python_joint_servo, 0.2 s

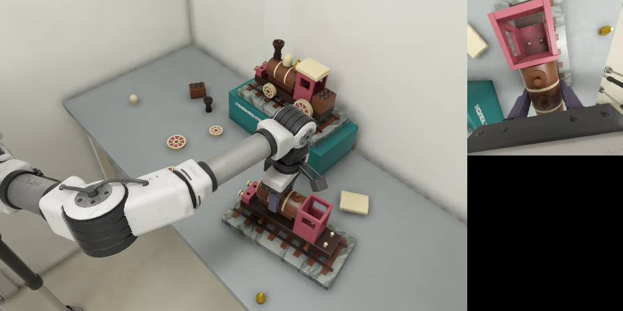R joints 71 105 -97 75 -73 88 76, 750 -327 122, -1 1 -100, -95 -30 0, 53. Torso joints 603. Base. Camera 372 -666 813, 39 55 -74, 81 -58 0
arm.servo_j([1.232, 1.834, -1.692, 1.316, -1.278, 1.528, 1.326])
arm.gripper.move(0.053)
torso.move(0.603)
base.move(0.000, 0.000, 0.000)

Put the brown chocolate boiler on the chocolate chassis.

arm.servo_j([1.232, 1.833, -1.692, 1.318, -1.280, 1.526, 1.330])
arm.gripper.move(0.044)
